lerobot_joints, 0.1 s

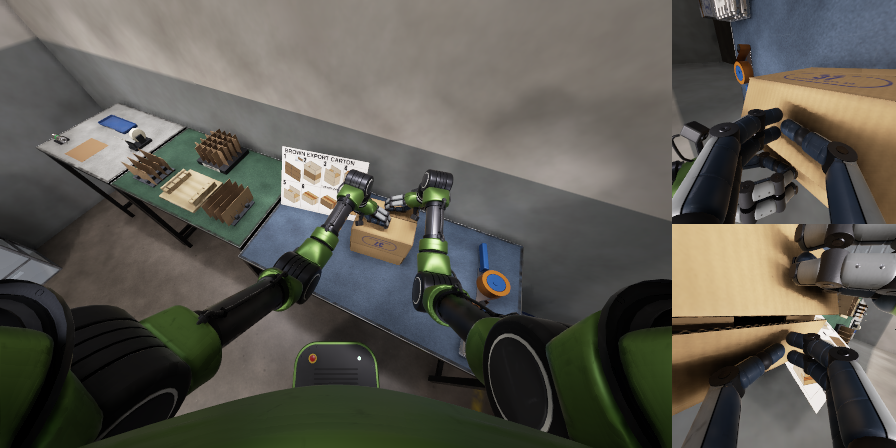R joints 11 24 82 6 -95 -94, 649 -216 232, 21 69 -70, -6 72 69, 1, tips 0 -8 144, 12 11 147, -12 10 147. L joints -30 34 65 5 -91 -83, 573 -184 234, -20 -69 -69, 36 61 -71, 0, tips 0 5 143, 12 -10 146, -12 -10 146. Torso joints 768. Base. Head 0 57. Camera 103 -1 961, 54 0 -84, 0 -100 0
{"right_j1.pos": 10.7, "right_j2.pos": 23.6, "right_j3.pos": 81.9, "right_j4.pos": 5.7, "right_j5.pos": -94.7, "right_j6.pos": -94.0, "right_grip.pos": 1, "right_thumb_x.pos": 0.0, "right_thumb_y.pos": -7.7, "right_thumb_z.pos": 143.9, "right_index_x.pos": 11.5, "right_index_y.pos": 10.7, "right_index_z.pos": 147.0, "right_middle_x.pos": -11.5, "right_middle_y.pos": 10.1, "right_middle_z.pos": 146.5, "left_j1.pos": -29.9, "left_j2.pos": 34.5, "left_j3.pos": 64.7, "left_j4.pos": 4.7, "left_j5.pos": -91.0, "left_j6.pos": -83.4, "left_grip.pos": 0, "left_thumb_x.pos": 0.0, "left_thumb_y.pos": 5.1, "left_thumb_z.pos": 142.8, "left_index_x.pos": 11.5, "left_index_y.pos": -9.9, "left_index_z.pos": 146.4, "left_middle_x.pos": -11.5, "left_middle_y.pos": -10.3, "left_middle_z.pos": 146.5, "t1.pos": 768.3, "forward.pos": 0.0, "left.pos": 0.0, "turn_left.pos": 0.0, "pan.pos": 0.0, "tilt.pos": 57.1}

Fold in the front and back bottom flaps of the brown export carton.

{"right_j1.pos": 10.4, "right_j2.pos": 23.0, "right_j3.pos": 80.8, "right_j4.pos": 5.2, "right_j5.pos": -93.3, "right_j6.pos": -94.3, "right_grip.pos": 4, "right_thumb_x.pos": 0.0, "right_thumb_y.pos": -12.1, "right_thumb_z.pos": 146.0, "right_index_x.pos": 11.5, "right_index_y.pos": 10.1, "right_index_z.pos": 147.6, "right_middle_x.pos": -11.5, "right_middle_y.pos": 10.5, "right_middle_z.pos": 146.6, "left_j1.pos": -30.2, "left_j2.pos": 35.1, "left_j3.pos": 61.2, "left_j4.pos": 3.6, "left_j5.pos": -88.6, "left_j6.pos": -83.3, "left_grip.pos": 7, "left_thumb_x.pos": 0.0, "left_thumb_y.pos": 16.1, "left_thumb_z.pos": 146.8, "left_index_x.pos": 11.5, "left_index_y.pos": -9.9, "left_index_z.pos": 146.4, "left_middle_x.pos": -11.5, "left_middle_y.pos": -9.8, "left_middle_z.pos": 146.5, "t1.pos": 767.8, "forward.pos": 0.1, "left.pos": 0.0, "turn_left.pos": 0.0, "pan.pos": 0.2, "tilt.pos": 57.1}
